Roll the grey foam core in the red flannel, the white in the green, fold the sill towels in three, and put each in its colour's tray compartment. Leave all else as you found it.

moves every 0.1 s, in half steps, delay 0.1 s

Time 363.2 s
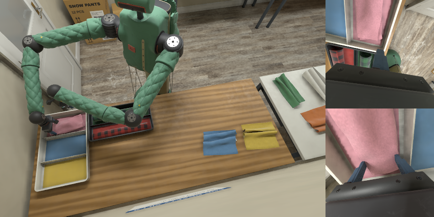C565 R289817355500600500522500402082e279714473 L332780383500600499478501598000e452744349

R503498501
hold
hold
R501484502
R501470502
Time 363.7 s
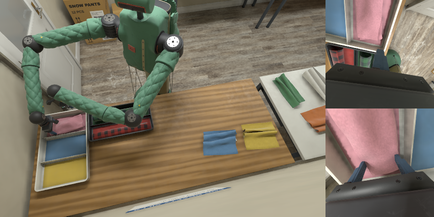C565 R289817355500600500522500402082e279714473 L332780383500600499478501598000e452744349

R503450501
R504438500
R503424501
R502416504
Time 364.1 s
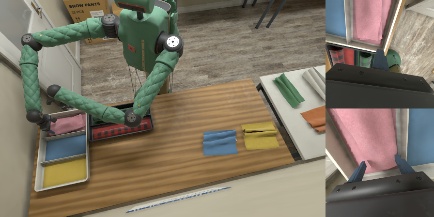C565 R289809355500600500522500402082e278711474 L332780383500600499478501598000e452744349

R503414505e502470499
R504416503
R503420501
R503430501
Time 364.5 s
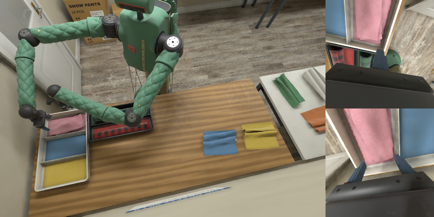C565 R290791355500600500522500402082e278703478 L332780383500600499478501598000e452745348

R503446501
R503464501
R503480501
hold
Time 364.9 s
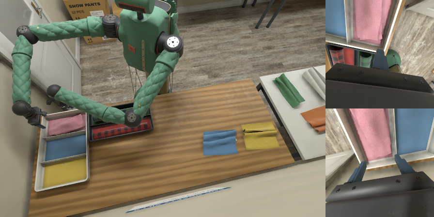C565 R289782355500600500522500402082e278700479 L332780383500600499478501598000e452745348

hold
hold
B499502503
B496506512
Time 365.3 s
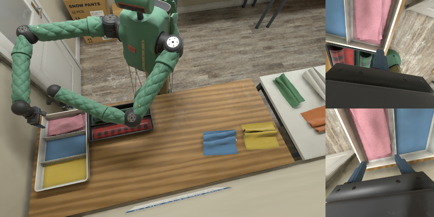C565 R289781355500600500522500402082e278700479 L332780383500600499478501598000e452745348

B491513524
B486520538
B482526549
B477532561
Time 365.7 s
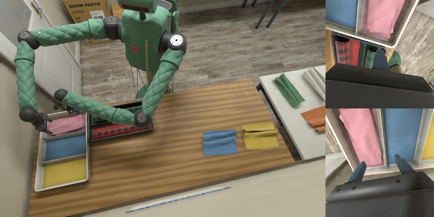C565 R309782342500600500530500405082e285700468 L349781373501600499470501595000e469745348

B473536569
R503494505 B471540577
B469541580
B469541581
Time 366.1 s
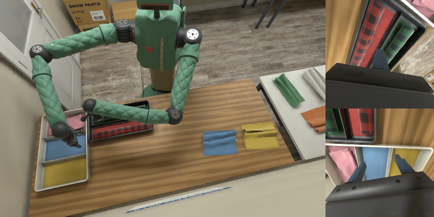C565 R364780318499600500548500412082e313699438 L397779356500600499452500588000e516744354

B469542581
B472539575
B474537571
B477532562
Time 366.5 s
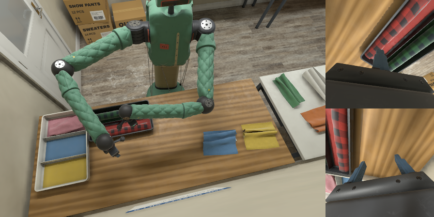C565 R433781303500600500568500427082e361700404 L457780348500600500432500573000e577745379

B482527549
B486521539
B492513524
B496506512
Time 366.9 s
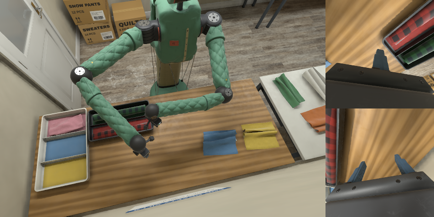C565 R466780302500600500576500434082e380700396 L484780350500600500425500566000e597745391

hold
hold
hold
hold
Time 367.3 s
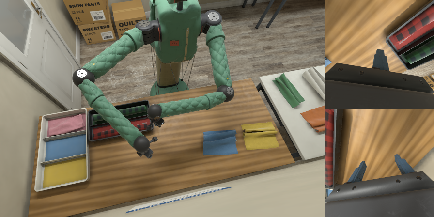C565 R468782302500600500576500435082e385700394 L486781349501600500424501565000e602745394

R517494508500502500460e519498484 L521496501500502500536e506496504 B500500500
R524498509500506500460 L536498497500506500500
R540498510500510500460 L559500490500510500500
R553500510500512500473 L580504487500514500500
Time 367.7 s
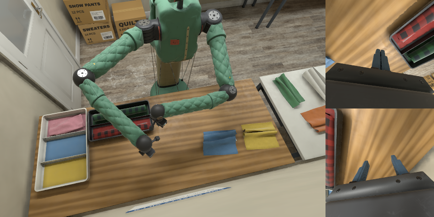C565 R473781303500600500574500433042e387699392 L493781348500600500426501568023e609744396

R567496511500514500500 L598500479500516500500
R575496514500516500500 L612498474500518500500
R578498516500518500500 L615498477500518500500
R576500515500518500500e556502465 L615496482500518500500e580492525
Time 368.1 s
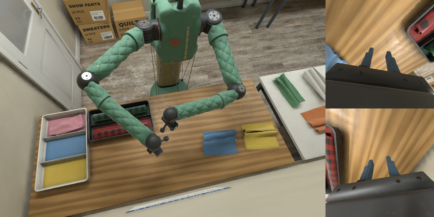C565 R485781305500600500567500426036e392699388 L511781344500600500434500575036e621744398

R576500515500516500500 L614496480500518500500e578490525
R577498513498516501500 L611494477500518500500e572490526
R578498512500518500500 L612496476500518500500e569496530
R578496512500518500500 L613494478500518500500e565494531
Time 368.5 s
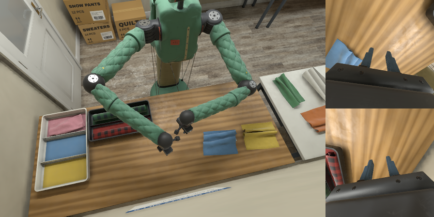C565 R501782307499600500558500418036e401698383 L534781339500600500444500583036e639742404

R575498514500518500500 L614498480500518500500e564494532
R573500515500516500500 L611498482500518500500
R574498516499516498500 L612498481500518500500
R574496516499516498500 L616500479500518500500
